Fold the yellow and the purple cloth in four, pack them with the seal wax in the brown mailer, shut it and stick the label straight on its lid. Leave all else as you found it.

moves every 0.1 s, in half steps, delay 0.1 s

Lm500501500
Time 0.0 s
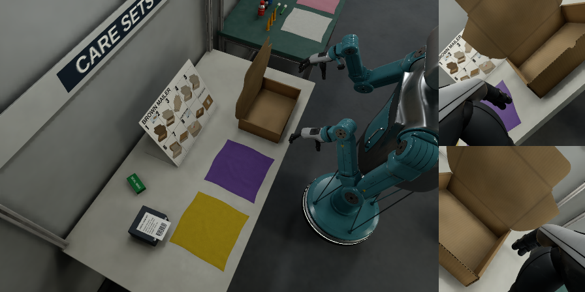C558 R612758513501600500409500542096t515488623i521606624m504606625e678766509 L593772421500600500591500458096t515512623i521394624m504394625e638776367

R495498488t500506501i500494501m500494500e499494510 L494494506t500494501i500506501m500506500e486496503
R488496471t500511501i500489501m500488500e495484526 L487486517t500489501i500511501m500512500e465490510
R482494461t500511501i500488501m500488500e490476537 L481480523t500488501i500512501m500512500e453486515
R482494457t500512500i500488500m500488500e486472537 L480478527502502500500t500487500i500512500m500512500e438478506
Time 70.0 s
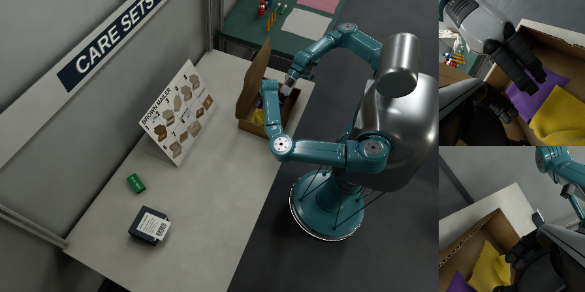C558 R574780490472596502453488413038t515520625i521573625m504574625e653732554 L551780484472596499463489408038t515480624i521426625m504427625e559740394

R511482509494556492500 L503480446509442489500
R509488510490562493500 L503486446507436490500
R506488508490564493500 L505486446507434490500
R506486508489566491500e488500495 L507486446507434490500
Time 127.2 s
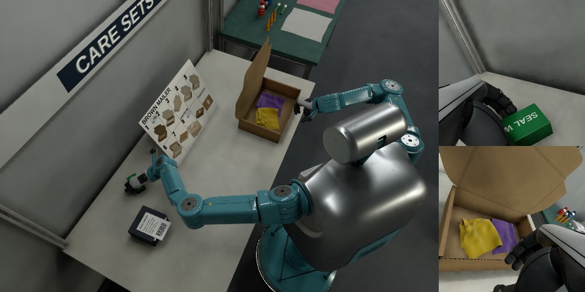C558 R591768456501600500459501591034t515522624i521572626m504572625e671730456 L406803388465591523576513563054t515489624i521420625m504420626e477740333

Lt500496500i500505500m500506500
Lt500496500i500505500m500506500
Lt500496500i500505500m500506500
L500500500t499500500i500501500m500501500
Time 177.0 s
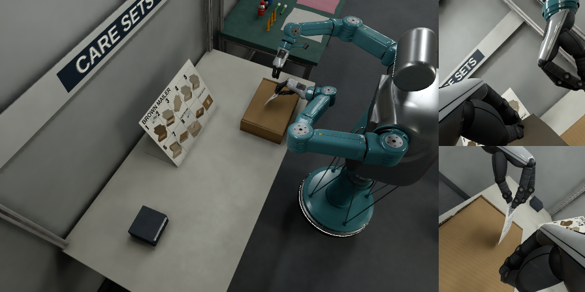C558 R571768519495600495445493417000t515544623i521549625m506548624e653724553 L569758484442577527570564468000t514458624i521451625m504447625e574731402

L489510521508488496500
L480520541514476493500
L486526537514478495500
L497524518510486497500
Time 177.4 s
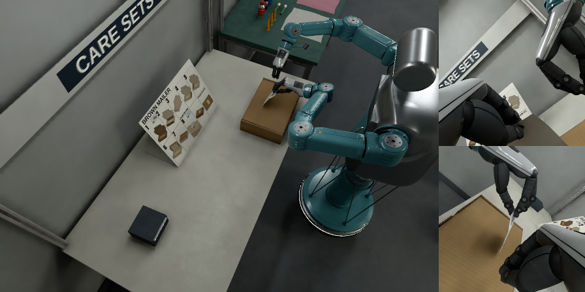C558 R571768519495600495445493417000t515544623i521549625m506548624e653724553 L566761490441577525574563479000t514458624i521451625m504447625e576734407

L510524501
L520524493
L525528487500500500500e504512502
L525530487
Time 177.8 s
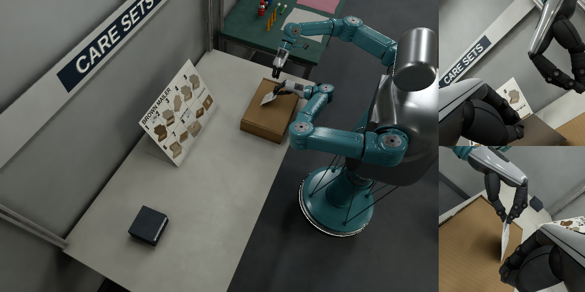C558 R571768519495600495445493417000t515544623i521549625m506548624e653724553 L569766490441577525576563484000t514458624i521451625m504447625e579739410

L527532486
R498502496 L527534488
R487510483 L524534491t511471485
R474520465 L522538493
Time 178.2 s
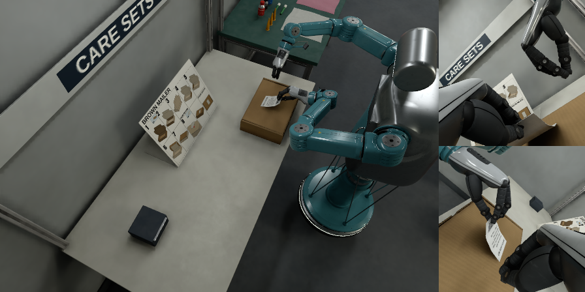C558 R571768519495600495445493417000t515544623i521549625m506548624e653724553 L574773487441577525576564484000t514458624i521450625m504447625e580743411

R469524456 L518538493
R472524458 L514536491e508516504
R482514473500498500500 L506522496
L502510498
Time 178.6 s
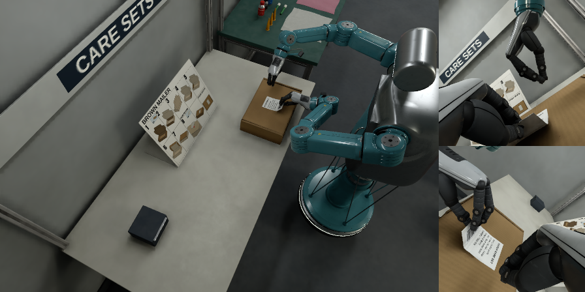C558 R565773510496600495446493416000t515544623i521549625m506548624e647727548 L578781485441577525576564484000t515458624i521450625m504447625e582747411

R500500500500500500500
hold
hold
hold
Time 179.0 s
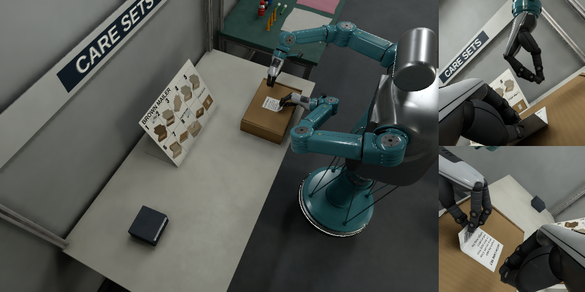C558 R565773510496600495446493416000t515544623i521549625m506548624e646727547 L578781485441577525576564484000t515458624i521450625m504447625e582748411

hold
L500500498
hold
hold
hold
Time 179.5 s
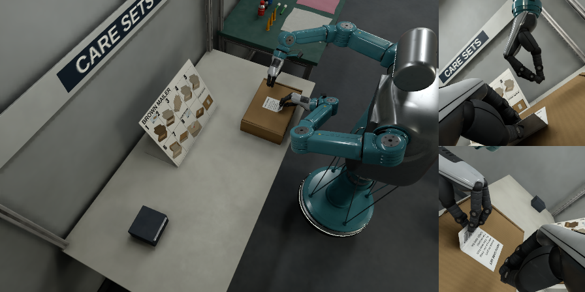C558 R565773510496600495446493416000t515544623i521549625m506548624e646727547 L578781485441577525576563484000t515458624i521450625m504447625e582748411

R493512474
R487522449
R484528435
R487526439e481502477
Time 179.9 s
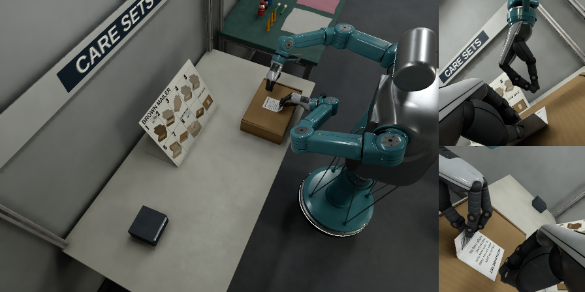C558 R563776503496600495446493416000t515544623i521549625m506548624e644728545 L578781485441577525576563484000t515458624i521450625m504447625e582748411

R489526451e483504479
R490524463
R495528480 L500500500
R500526492
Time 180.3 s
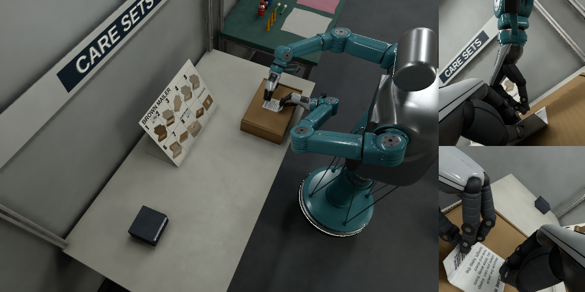C558 R561782493496600495446493416000t515544623i521549625m506548624e640730540 L578781485441577525576563484000t515458624i521450625m504447625e582748411

R502518500
hold
R500500500
hold
R500500500
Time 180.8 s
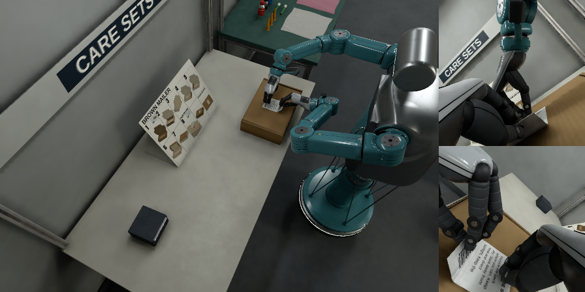C558 R561785493496600495446493416000t515544623i521549625m506548624e640732540 L578781485441577525576563484000t515458624i521450625m504447625e582748411

R500504500
R500506500
R500508500
R500510500
hold
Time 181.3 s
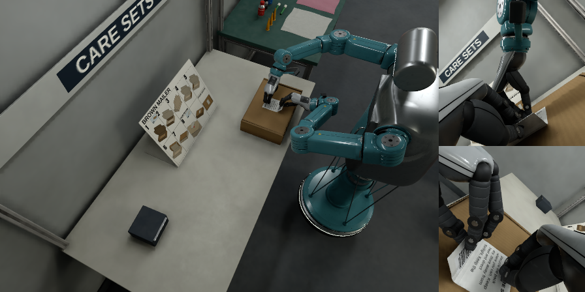C558 R561785493496600495446493416000t515544623i521550625m506548624e640732540 L578781485441577525576563484000t515458624i521450625m504447625e582748411

R500510500502500500500
hold
hold
L496486500t509477490i498516493m500508496
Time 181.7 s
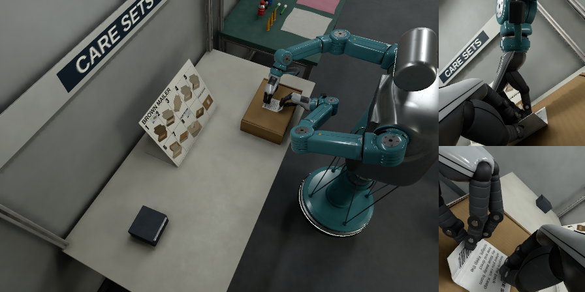C558 R561785493495600495446494416000t515544623i521550625m506548624e640732540 L578781485441577525576563484000t515458624i521450625m504447625e582748411

L496474500t503492498i499505498m500503499
L510472497t500501500i500499500m500499500e500502500
R500508500 L522486493i500499500m500499500e525568481
L527492488t500501499i500499499m500498499e539594474
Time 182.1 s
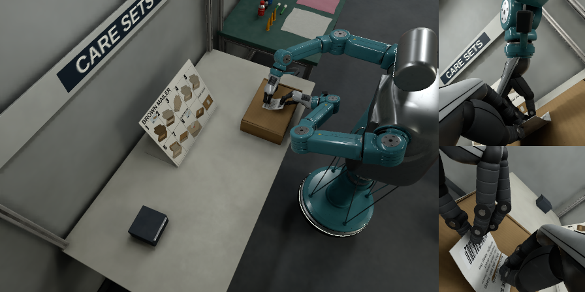C558 R561785493496600495446493416000t515545623i521550625m506548624e640732540 L579777485441577525576563484000t515461625i521449625m504446626e582747411

L529492482t500501499i500498499m500498499e543584476
L525488479t500505500i500491501m500494500e537564478
L516484469t500512500i500485501m500489501e530552472
L505474454t500520499i500483500m500486500e522542461
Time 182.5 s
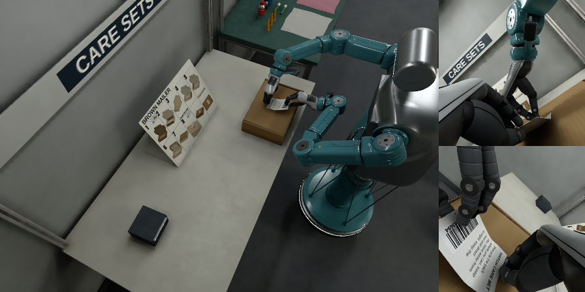C558 R561785493495600495446493416000t515545623i521549625m506548624e640732539 L584775481441577525576563484006t515464624i521443625m504442625e590764405

L493464440498500498500t500523499i500485500m500486500e517536449
L470466430494502492500t501519499i500491500e512532429
R502508500 L446474423489506487500t501513499e507524411
R512508495 L431478418487508481500
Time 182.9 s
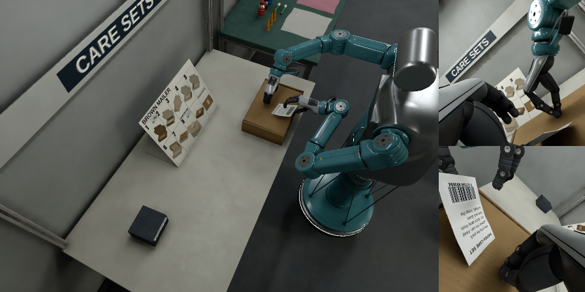C558 R561785493495600495446493416000t515545623i521549625m506548624e640732540 L581768468445580523578559481046t515488623i521427626m504426625e593772394

R523508489 L425476416485510479500t500501500
R531508486 L423476412485512479500t499497501
R533508486 L423478410485512479500t499495501e471438385
R533508486 L423480410485510479500t499494501e478428389
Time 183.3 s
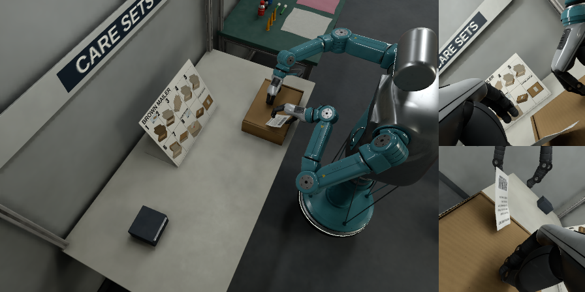C558 R565785491495600495446493416000t515545623i521549625m506548624e642732542 L565764449460590518584544469049t515490623i521426625m504426625e590769373

R533508486 L429480418487508479500t500494501e489434404
R533508486 L457486448491506486500t500494500
R531508484 Lt500495500
R531506484 L500500500500500498500t500496500
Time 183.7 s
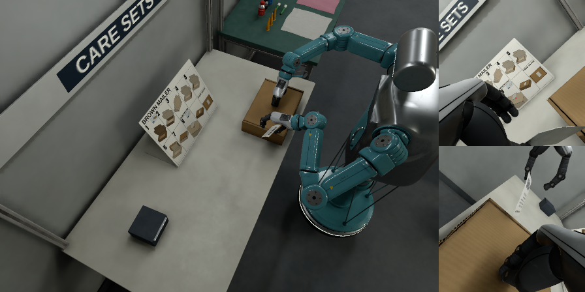C558 R571785488495600496446494416000t515545623i521549625m506548624e645732546 L554761435472595512587531461042t515483624i521426625m504426625e587756354

R533506486
R533506486
R529506486e513492511
R520506491
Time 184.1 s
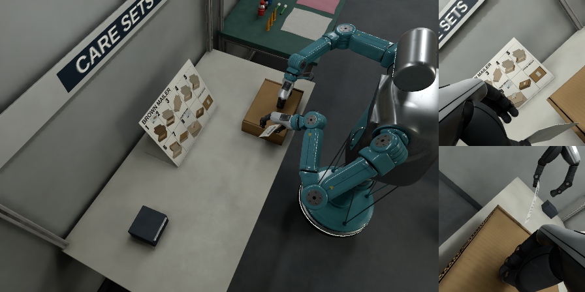C558 R577786485495600495446493416000t515545623i521549625m506548624e648731549 L554761435472595512587530461039t515480624i521426625m504426625e587756354

hold
Lt500501500
hold
hold
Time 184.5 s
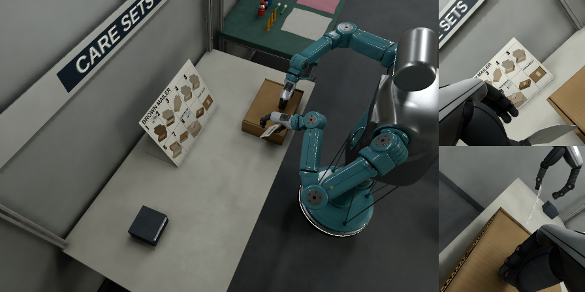C558 R579786484495600495446494416000t515545623i521549625m506548624e649730549 L554761435472595512587530461039t515481624i521426625m504426625e587756354

hold
Lt500501500
hold
hold
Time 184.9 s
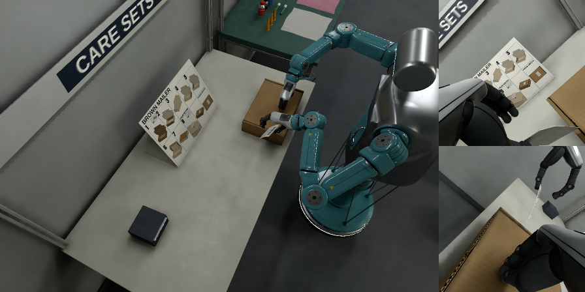C558 R579786484495600495446494416000t515545623i521549625m506548624e649730549 L554761435472595512587530461040t515482624i521426625m504426625e587756354

hold
R502478502 Li500503500m500503500
R501452510 Li500505500m500505500
R496444528 Li500505500m500505500
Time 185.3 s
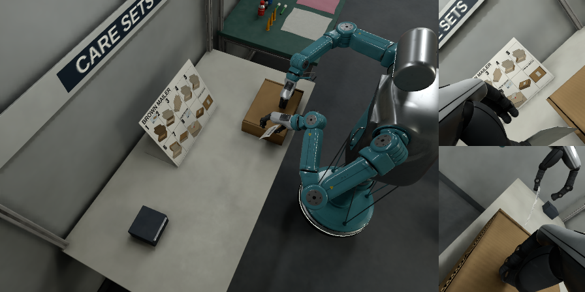C558 R579782485496600495446494416000t515545623i521549625m506548624e649729549 L554761435472595512587530461039t515482624i521427625m504427625e587756354

R495454548 Li500505500m500505500
R488466575498502498500 Li500505500m500505500
R485474591 Li500505500m500505500
R484480601e519492515 Li500506500m500505500
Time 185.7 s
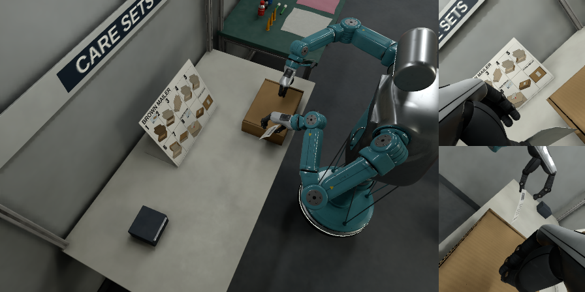C558 R577773497496600495445493417000t515545623i521549625m506548624e652726553 L554761435472595512587530461033t515482624i521434626m504434625e587756354

R484482603 Li500506500m500505500
R484480603500502500500 Li500506500m500505500
R485480597 Li500506500m500505500
R491486561 Li500506500m500505500
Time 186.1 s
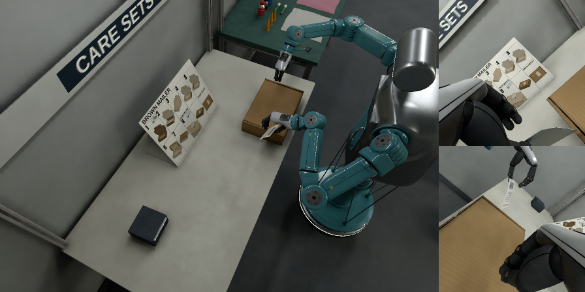C558 R574769519496600494445493417000t515545623i521549625m506548624e655725555 L554761435472595512587530461026t515482624i521441626m504440625e587756354

R497496520 L500500506500500502500i500506500m500505500
L506494534502502508500i500506500m500505500
L514488565507502516500m500506500
L519486583509502518500t500494499i500503498m500501499
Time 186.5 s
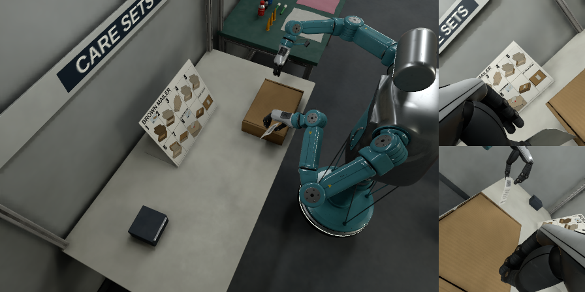C558 R573768524496600494445493417000t515545623i521549625m506548624e655725555 L555760440469594514585534461020t515482624i521447626m504446626e586757356

L519486585509502518500t501484498i499508496m500502498
L521488583509502520500t502473494i498514493m500505496
L524492579509500518500t503470490i498516491m501508495e498510574
L532498578507500516500t502479492
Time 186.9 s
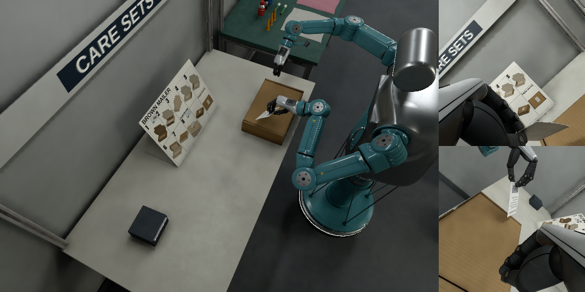C558 R573768524496600494444493417000t515545623i521549625m506548624e655725555 L559757458457588520579548463000t516466622i519456622m504450623e584761374

L538502576507502516500t503478491i499518491m500508498
L542508576507502514500
L542510576507500514500t502478491i497519490m500508498
L544510578507500514500t503474490m502508497e520508571
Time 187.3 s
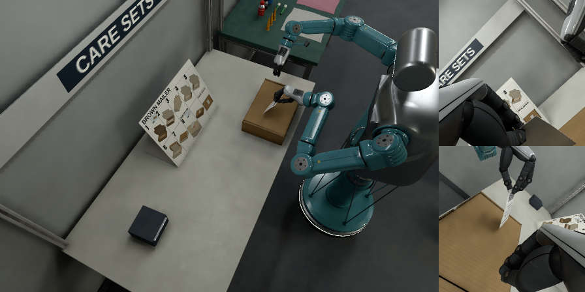C558 R573768524496600494444493417000t515545623i521549625m506548624e655725555 L567758474448582524574558465000t516466622i521457623m503454623e586764390

L542508572507500512500t503473489m502508497e520502565
L527506545504500508500
L509502516
R500500500
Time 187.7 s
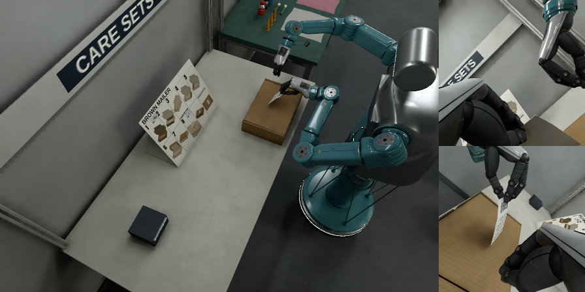C558 R573768524496600494444493417000t515545623i521549625m506548624e655725555 L573759487442577527569564468000t516466623i521457623m506455624e590765403

L500500500500502500500
Lm500509495
L496502500500498500500
L476506509496486502500
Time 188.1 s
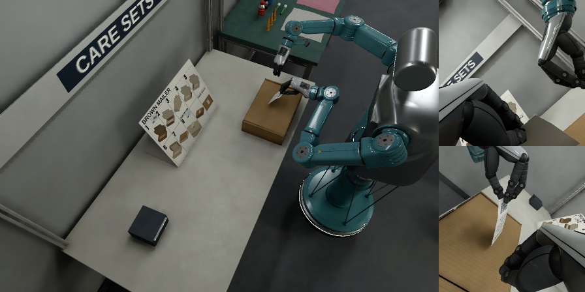C558 R573768524496600494444493417000t515545623i521549625m506548624e655725555 L573759487442576527569564467000t516466623i521457623m504455624e590765403

L457510520492476504500
L461516520492478502500
L478522509494486502500
L502526498
